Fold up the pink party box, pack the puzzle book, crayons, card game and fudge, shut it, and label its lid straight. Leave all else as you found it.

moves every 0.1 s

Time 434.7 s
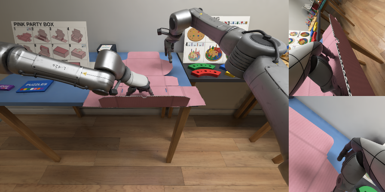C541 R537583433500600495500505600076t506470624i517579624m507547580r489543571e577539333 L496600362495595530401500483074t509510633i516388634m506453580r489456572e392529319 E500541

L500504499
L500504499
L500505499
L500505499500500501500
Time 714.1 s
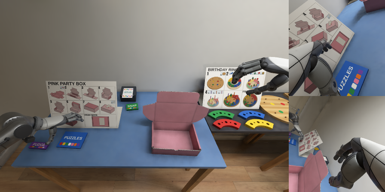C541 R589568339462588527428453550048t513519634i525583635m507583635r489584631e651526233 L397650345506600502437506423104t506539615i525358613m507358613r489358609e353597241 E500541

L499501500499511500500i500505505m500505505r500505505
L500501499499511501500t500501499i500501501m500501500
L499501499499511501500t499497502i500503502m500502501
L499501498499512500500t500499501i500501501m500501501
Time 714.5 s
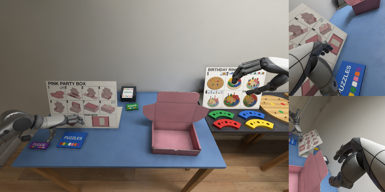C541 R589568339462588527428453550048t513519634i525583635m507583635r489584631e651526232 L397651345505600500424504435104t506537617i525363617m506362617r489362614e353595245 E500541

L499501499499513500500t500498501i500502501m500501501
L500502499499513500500t499495503i500503502m500502501
L500502499499514500500t500499500i500499500m500499500
L499503499499514501500t500501499m500499500
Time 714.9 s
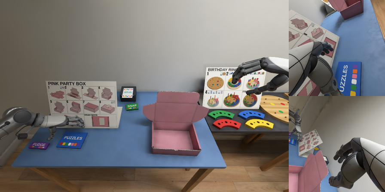C541 R589568339462588527428453550048t513519634i525583635m507583635r489584631e651526232 L397652344505600498413503451104t506533619i525365619m506364618r489363614e353594251 E500541

L499503499499514501500i500498499
L499503500499515500500
L499502500499515500500
L499502499499515501500
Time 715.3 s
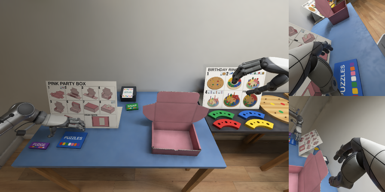C541 R589568339462588527428453550048t513519634i525583635m507583635r489584631e651526232 L396654344504600496404502472104t506535617i525363618m506363618r489363614e355595257 E500541

L498502499499515501500
L499502499499514501500
L500502499499514501500
L500503499499513501500
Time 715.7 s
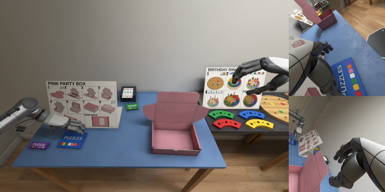C541 R589568339462588527428453550048t513519634i525583635m507583635r489584631e651526232 L395655344501600494400501494104t506535617i525363618m506363618r489363614e357595264 E500541

L500506500499511500500
L500509500499509500500
L500514500
L500517500500501501500
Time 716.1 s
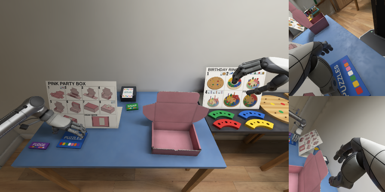C541 R589568339462588527428453550048t513519634i525583635m507583635r489584631e651526232 L395660344500600493400501507104t506535617i525363618m506363618r489363614e360598268 E500541

L499516499
L500513499
L500508499
hold
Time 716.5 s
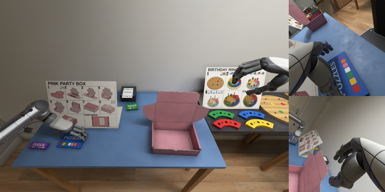C541 R589568339462588527428453550048t513519634i525583635m507583635r489584631e651526232 L395666344500600493400500507104t506535617i525363618m506363618r489363614e361600269 E500541

hold
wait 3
L499499500
hold
hold
